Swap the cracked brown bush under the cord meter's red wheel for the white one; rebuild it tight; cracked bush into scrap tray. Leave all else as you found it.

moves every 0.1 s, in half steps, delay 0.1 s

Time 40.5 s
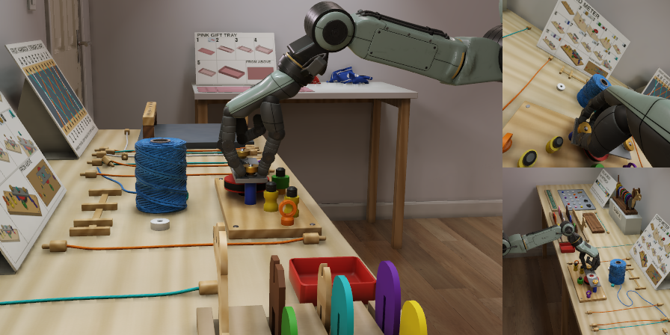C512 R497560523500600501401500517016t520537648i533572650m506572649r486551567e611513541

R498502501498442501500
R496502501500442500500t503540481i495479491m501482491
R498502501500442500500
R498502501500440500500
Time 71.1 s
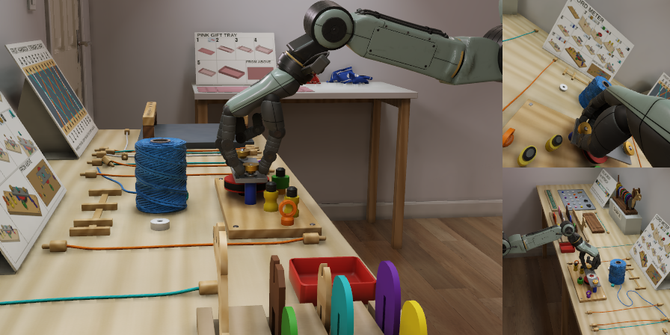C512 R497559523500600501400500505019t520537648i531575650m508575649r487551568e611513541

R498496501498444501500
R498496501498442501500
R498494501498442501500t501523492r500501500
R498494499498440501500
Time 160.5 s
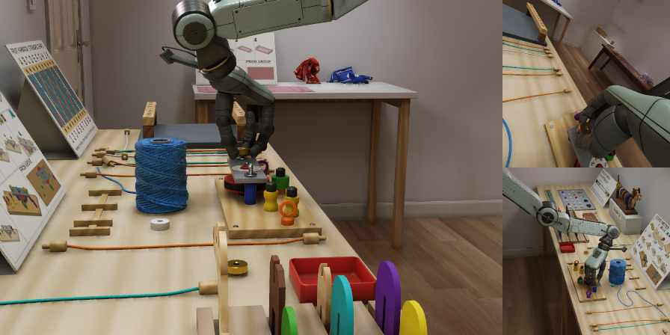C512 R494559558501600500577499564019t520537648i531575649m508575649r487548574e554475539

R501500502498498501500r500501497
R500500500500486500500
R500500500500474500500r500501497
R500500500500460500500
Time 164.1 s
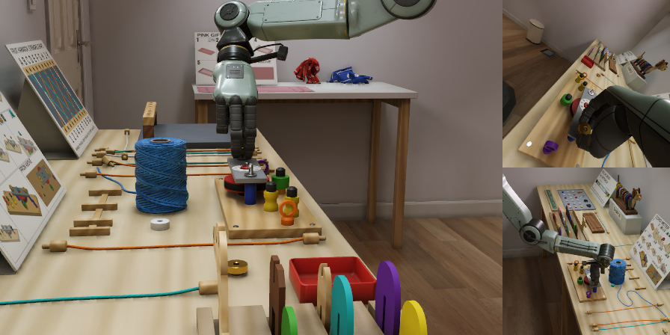C512 R493559558499600500507500400019t520537648i531575650m508575649r486552568e567484563

R499498498501452498500
R501498498501466498500i498488496m500491497r500500499
R502498499499482498500
R502498499499494498500
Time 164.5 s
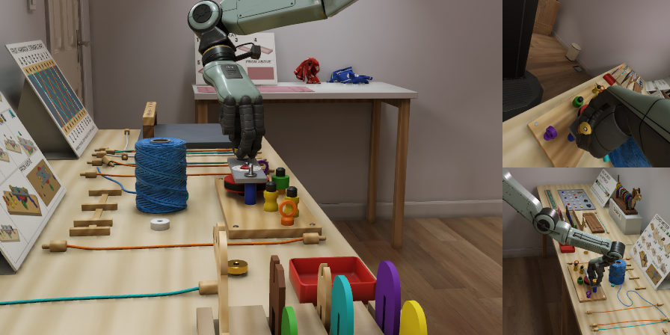C512 R493559558499600499543500410019t520537648i531575650m508575649r486552568e554472564

hold
hold
hold
Rt502518495i498490497m500492497
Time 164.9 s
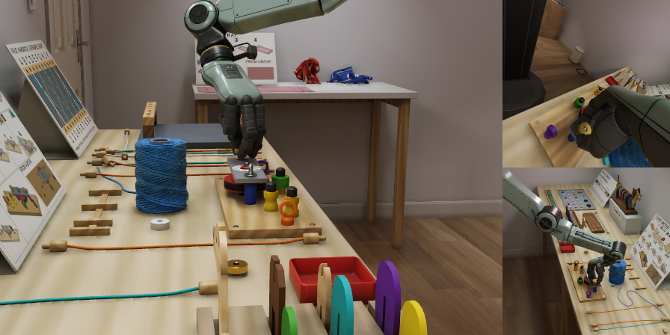C512 R493559558500600499545499411019t519537648i531574650m508575650r486552567e553470564

Rt501507498i499496499m500497499
Rt500499500i500501500m500501500
hold
Ri500501500m500501500
Rt500500499i500501500m500501500
Rt500499500i500503500m500503500
Rt500494500i500508500m500508500r500499503
Rt500493501i500507500r500499506
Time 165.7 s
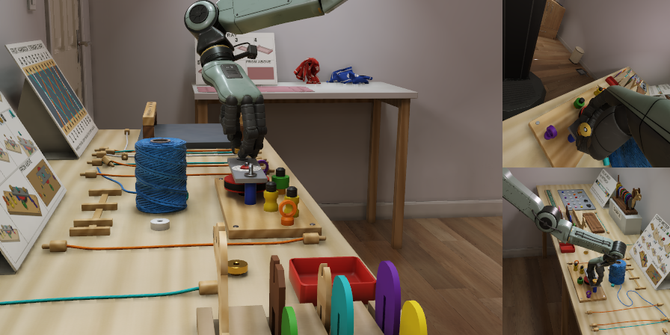C512 R493558558500600499546499411026t519533648i531578650m508578650r486552567e553470564

Rt500495500m500504500r500499506
Rt500499500r500499506
R500500500500512500500r501499506
R500500500500526500500r501499505
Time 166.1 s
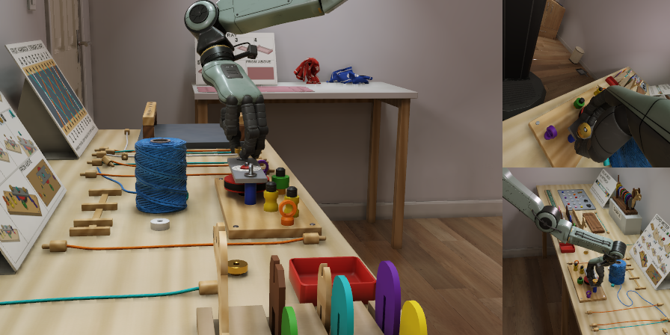C512 R493558558500600499544499410037t519528648i531584650m508584650r486550575e553471564

R500500500500540500500r500499504
R500500500500552500500r500499502
R500502500500562500500
R500500500500568500500
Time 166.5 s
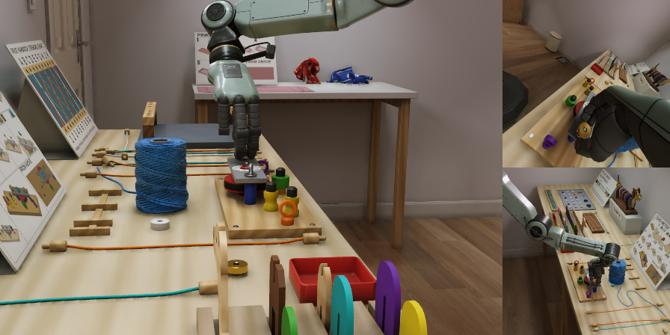C512 R493558558500600500517500402037t519528648i531584650m508584650r486549579e563481564

R500500500501570502500
R502502499501574502500
R502502499501580502500
R500500500501578502500
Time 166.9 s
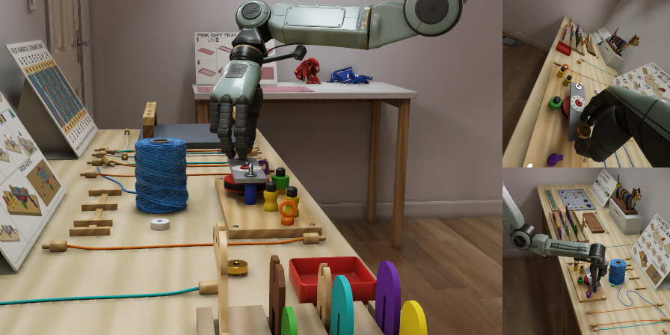C512 R493559558500600500456500410036t519528648i531584650m508584650r487549579e580494561

R500500500501576502500
R500502500501572502500
R499502498501566502500
R499502498501562502500
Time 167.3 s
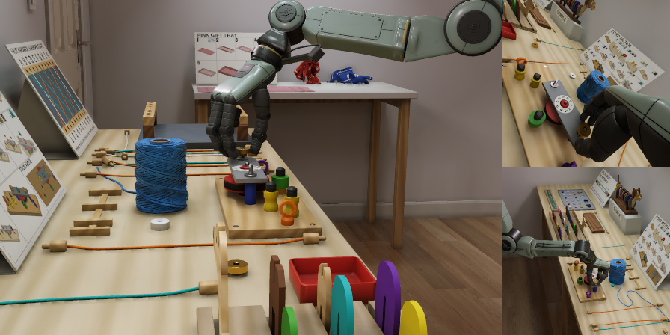C512 R493558558500600500415500448036t519528648i531584650m508584650r487549579e597502554

R500500500501560502500
R500500500502558499500
R499502498502556499500
R498502499502554501500
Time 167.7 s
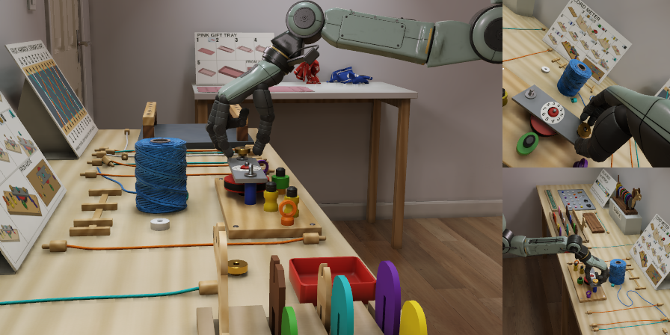C512 R493558558500600500400500492036t519528648i531584650m508584650r487549579e606505549

R498502501502554501500
R500500500502554501500
R500500500502552499500
R500500500500554500500
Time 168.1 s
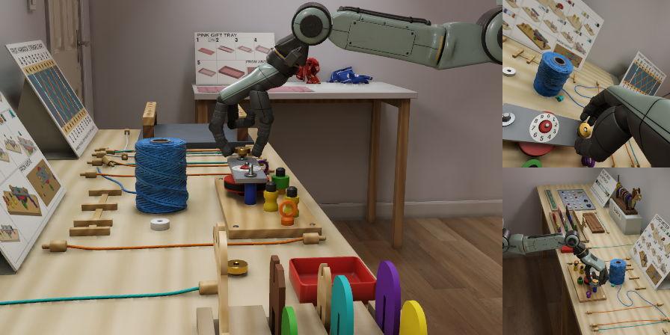C512 R493559558500600500404500528036t519528648i531584650m508584650r487549579e609506546

R500500500500556500500
R500500500502558499500
R498500501501560498500
R500500500501562498500
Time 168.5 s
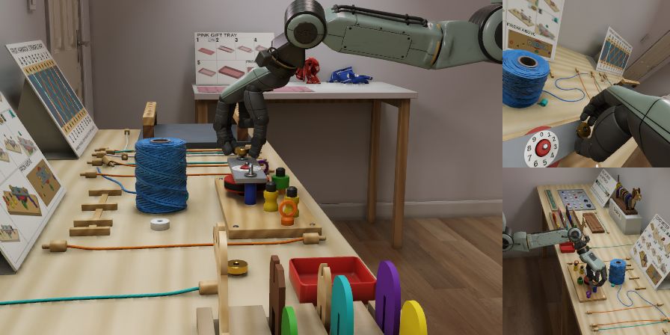C512 R494559558499600500429500570036t519528648i531584650m508584650r487549579e606505544

R499500498501568498500
R499502498501574498500
R498500499501578498500
R498500499499580498500
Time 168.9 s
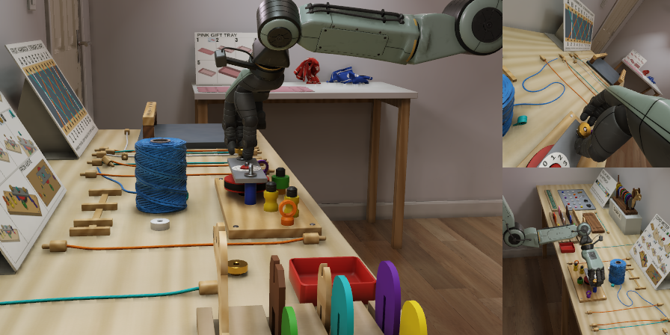C512 R494559558500600500476500597036t519528648i531584650m508584650r487549579e593501540

R498498501499580498500
R500498500499578498500
R500498500499576496500
R500498500499570496500
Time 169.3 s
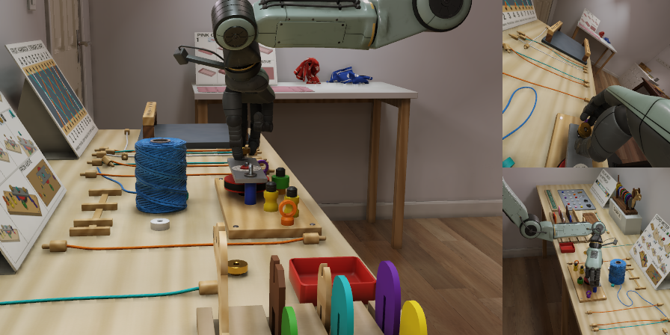C512 R493559558499600500536500593036t519528648i531584650m508584650r487549579e574491537

R500498500499562498500
R502498499499550498500
R502498499498538499500
R500498500498522499500
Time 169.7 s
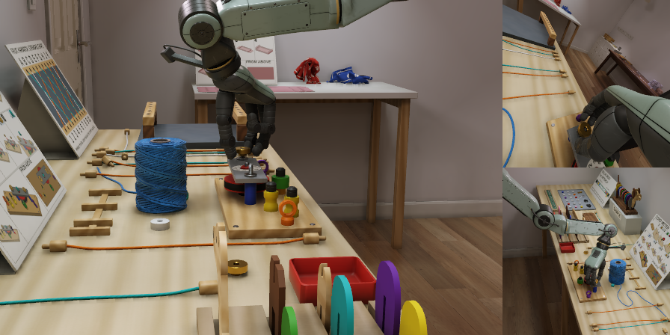C512 R493559558500600501570499572036t519528648i531584650m508584650r487549579e558479539

R500498500
hold
hold
Ri500499500m500499500
Rt500503500i500496500m500496500
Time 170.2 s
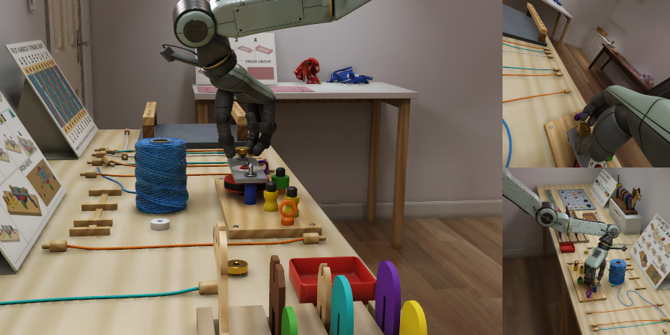C512 R494558558500600500577500564036t519528648i531584650m508584650r487549579e555475539

Rt500507500i500492500m500492500
Rt500510500i500495500m500495500
Rt500505501i500495500m500495500
Rt501500500i499499500m500499500
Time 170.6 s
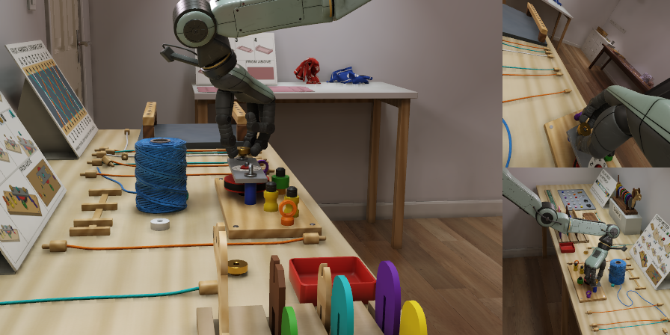C512 R493558558500600500576500565024t519534649i531577650m508578650r487549579e555475539

Rt501508497i499495499m500494498r500500498
Rt502518494i498491497m500491496r500500496
Rt502524492i499489496m499489495
Rt502522493r500500496
Rt502523493i499489497m499488496r500500497
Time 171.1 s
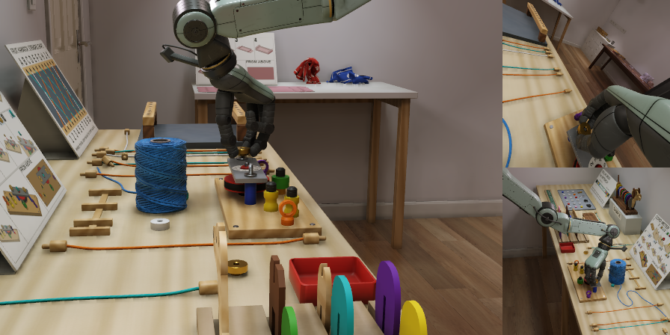C512 R493559558500600500576500565021t520536648i530575649m508576649r487549576e555475539

Rr500500497
Rr500501497
hold
R500500500500492500500t501523492r500501497
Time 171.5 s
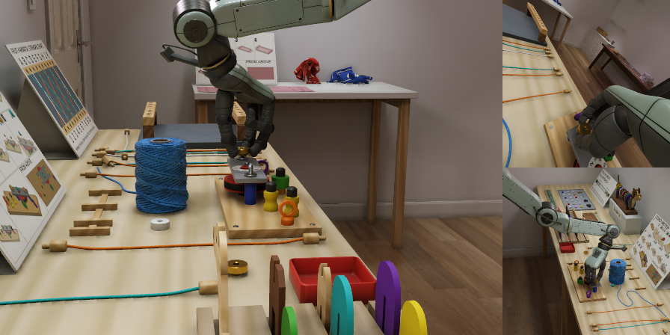C512 R494558558500600500576500564020t520536648i531574650m507575650r487549572e554475539

R500500500500478500500
R500500500500462500500r500501497
R500500500500450500500
R500500500500438500500
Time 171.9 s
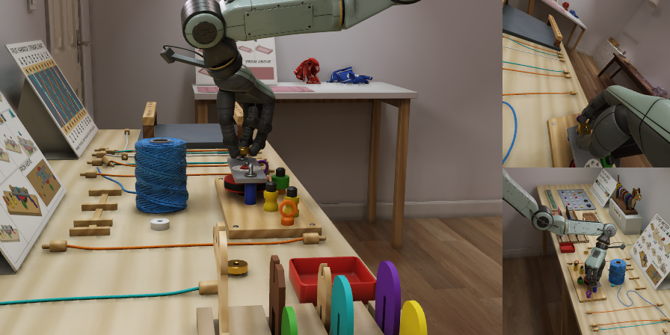C512 R493558558501600500561500579020t520536648i531574650m507575650r487550569e560480538

R502500499501428502500r500501499
R502498499501424502500
R500498500501422502500
R500498500501420502500
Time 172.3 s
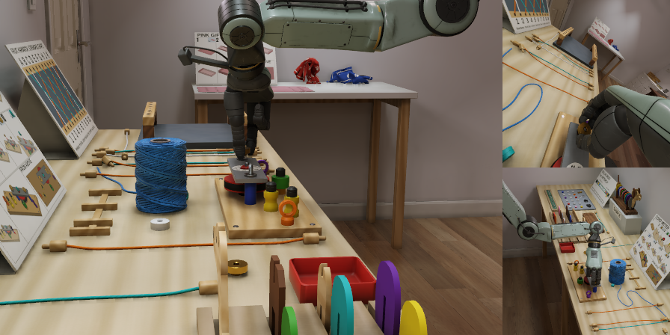C512 R494558558501600500510500600020t520536648i531574650m507575650r487551567e577493538

R501498502501422502500
R501498502501424502500
R501498502499426502500
R499498502499432502500
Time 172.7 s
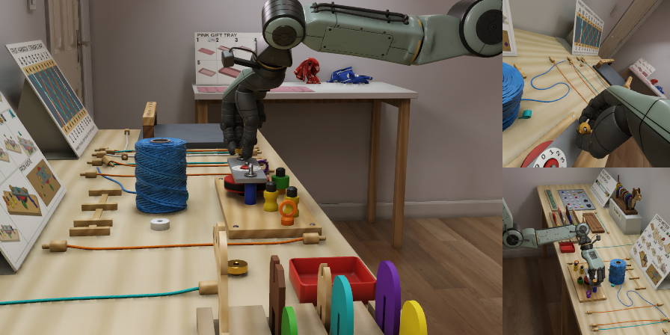C512 R494558558501600501452500587020t520536648i531574650m507575650r487552567e595502541

R499498502499436502500t500523493m500488495
R498498501499438502500
R498498501499442502500
R499498502498446501500
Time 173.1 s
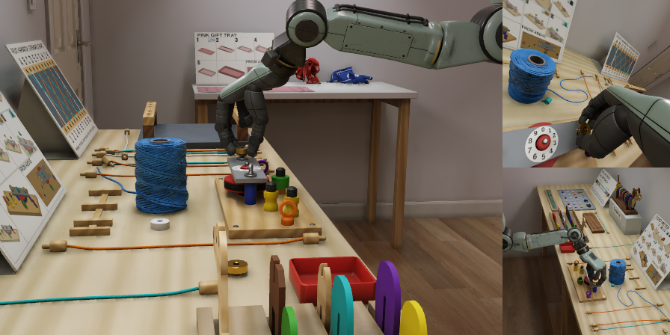C512 R493558558501600501419500558020t519536648i531574650m508575650r487552567e606505544

R499498502498446501500
R498498501498446501500
R498498501498446501500
R499498502498446501500
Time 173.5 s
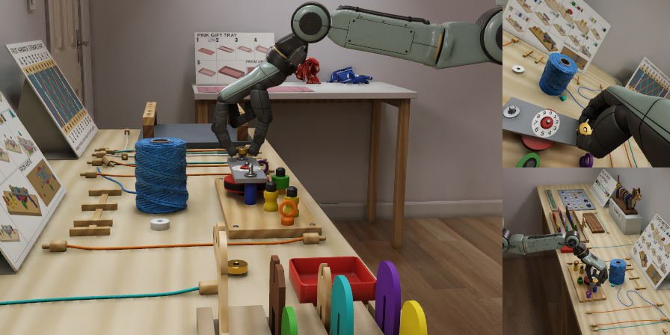C512 R493558558500600501401500515019t519536648i531574650m508575650r487552567e609506546

R498496501498446501500
R498496501498444501500
R499498502498442501500
R499496502498442501500
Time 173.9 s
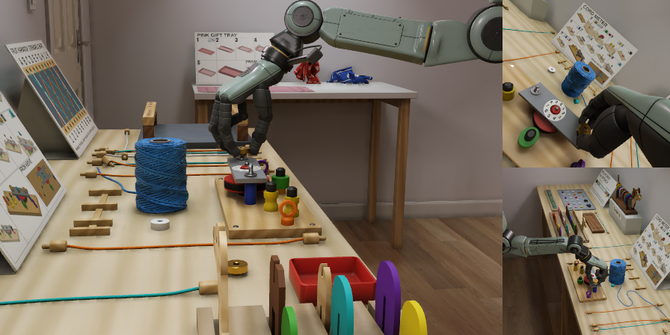C512 R493558558500600501404500472019t519536648i531574650m508575650r487552567e605505550

R498496501498440499500
R496496501498434499500
R496496501498428499500
R498496501498424499500
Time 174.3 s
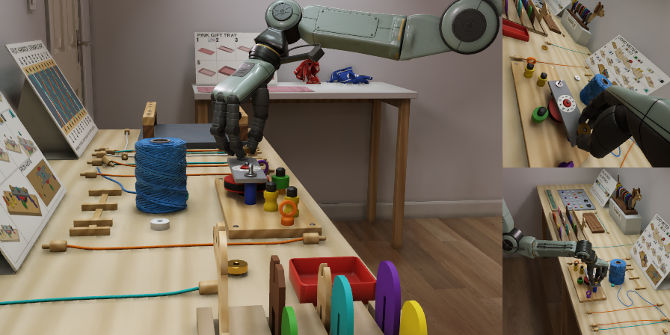C512 R493558558499600501429500429019t519536648i531573650m508575650r487552567e595501555

R498496501499422498500
R498496501499420498500
R498496501499422498500
R498496501499424496500
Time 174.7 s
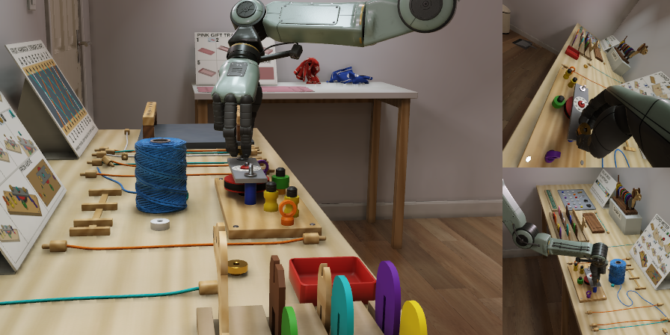C512 R493558558498600500482500402019t518536648i531573649m508575650r487552567e578492561

R498496499499430496500
R499494498499438498500
R500494500499450498500
R500496500499462498500
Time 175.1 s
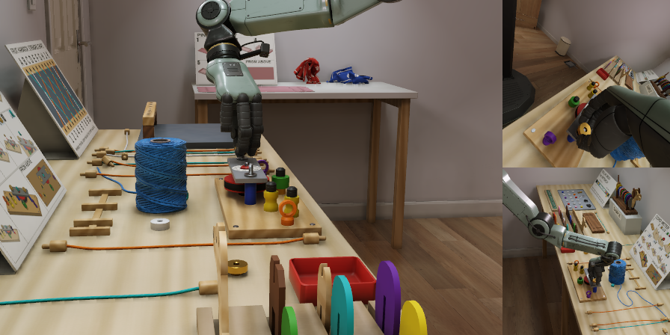C512 R493558558499600500528500404019t518536648i531573649m508575650r487552567e560479564

R500496500499478498500
hold
hold
R499494498
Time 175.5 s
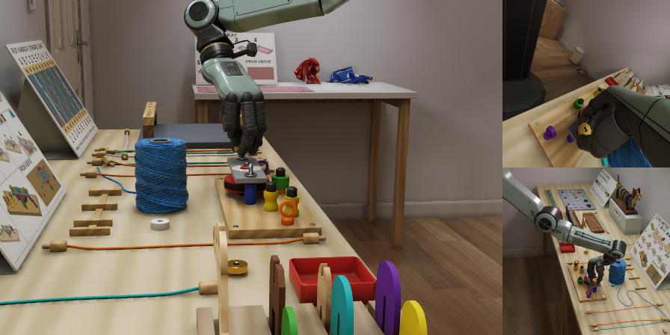C512 R493557558500600499546499411019t518536648i531573649m508576650r487552567e553471564

R499488498
R500488500
R500488500
R500488500
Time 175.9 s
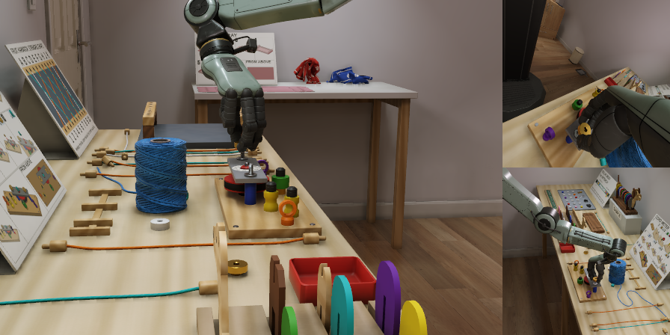C512 R493555558500600499546499411019t518536648i531573649m508576650r487552567e554472563

R501490498t503523492m500487494
R502492493500504500500
R501494487500510500500
R500494484500516500500
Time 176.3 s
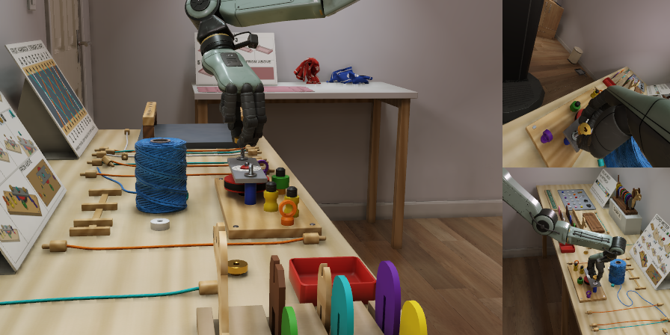C512 R493553557500600499543499410019t518536648i531573649m508576650r487552567e556474563

R500494479500520500500
R499492475500522500500
R498490471500526500500
R499488467500530500500
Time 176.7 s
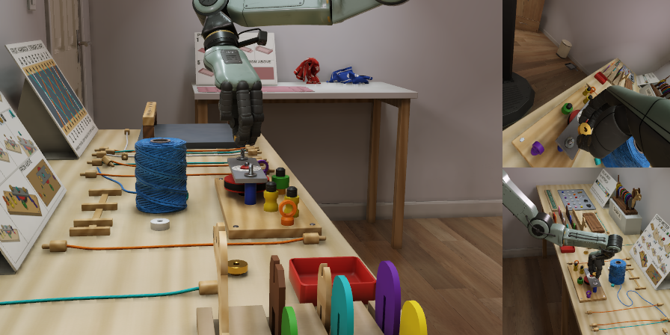C512 R493551552500600500528500404019t518536648i531573649m509576650r487552567e561480561

R500490463500532500500
R499494459500534500500
R498496457498534501500t504522493
R497498453498534501500
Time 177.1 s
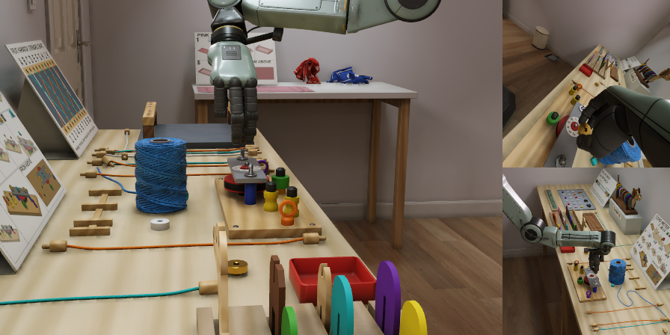C512 R493549543500600500503500400019t518536648i531573649m509576650r487552567e569487557

R495500452500534500500
R494502450501534502500
R496502447499534502500
R496498447498534501500
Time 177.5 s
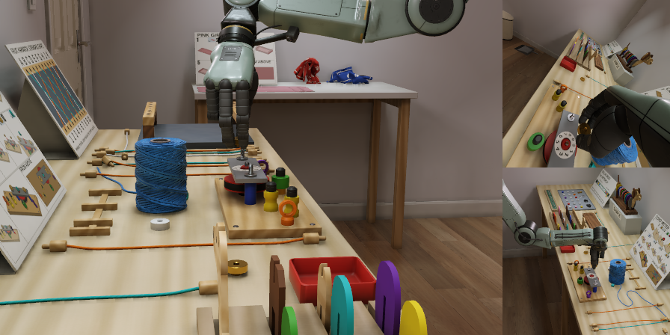C512 R492549532500600500476500403019t520536648i531573650m509575650r487552567e578493552

R494496450500534500500
R492498450501534502500
R492502450499532502500
R490506449499530502500
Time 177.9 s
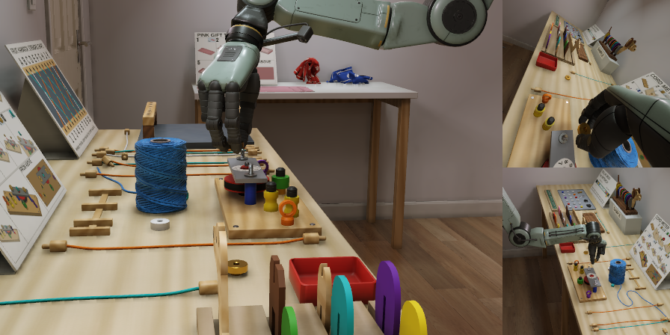C512 R490549521500600500452500412019t520536648i531573650m509575650r487552567e585498547

R487510446501526502500
R486514444500522500500
R486516442500520500500
R486518442501520502500
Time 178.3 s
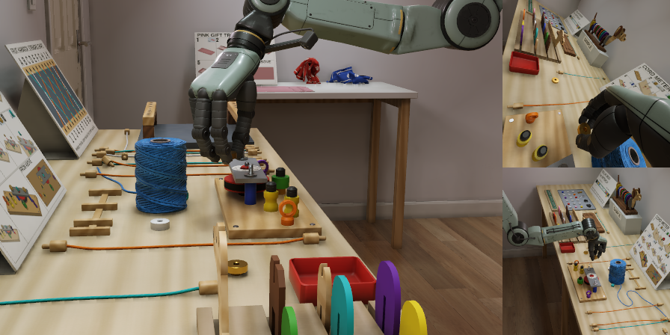C512 R487552508500600500435500424019t520536648i531573650m509575650r487552567e588499542

R485518440501520502500
R487518439501520502500
R487518439499518502500
R487518439499518502500
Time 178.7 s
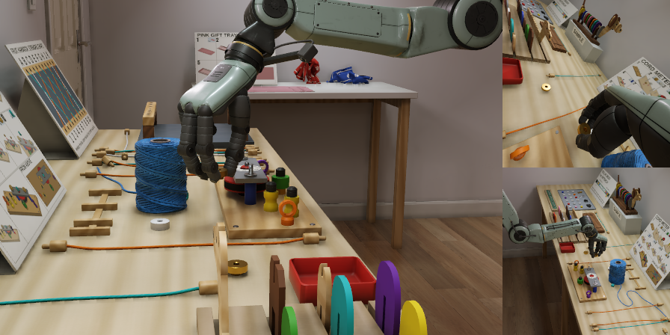C512 R484556495500600500424500435019t520536648i531573649m509575650r487552567e588499536

R485516440500520500500
R487516439500520500500
R488518441501518502500
R487524446501516502500t501522493
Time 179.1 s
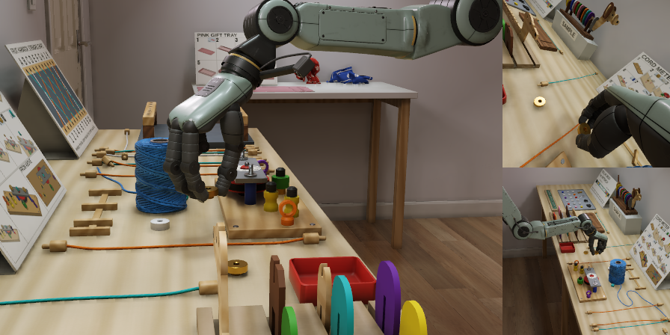C512 R481559483500600500416500445019t520536648i531573649m509575650r487552567e585497530

R488530449501514502500
R488534458501512502500
R491534467500508500500
R494532479500504500500
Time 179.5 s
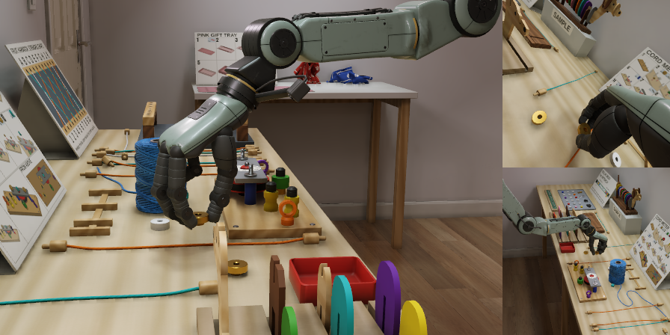C512 R478567471500600501410500456019t520536648i531573649m509575650r487552567e581493523

R495530491499502502500
R498528499
R500520500
R500510500500500500500
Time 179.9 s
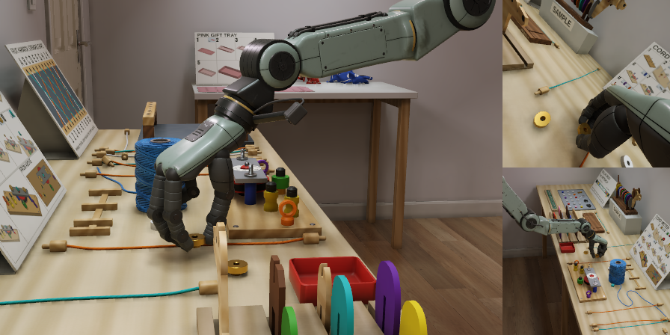C512 R477573468499600500410499457019t520536648i531573649m509575650r487552567e578490520

hold
hold
hold
R501504502
R500506500
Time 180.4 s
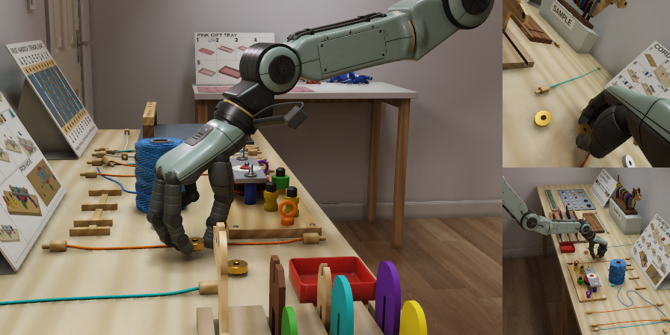C512 R477574468500600500410500457019t520536648i531573649m509575650r487552567e577490520

R500506500
R500504500
R501502502
hold
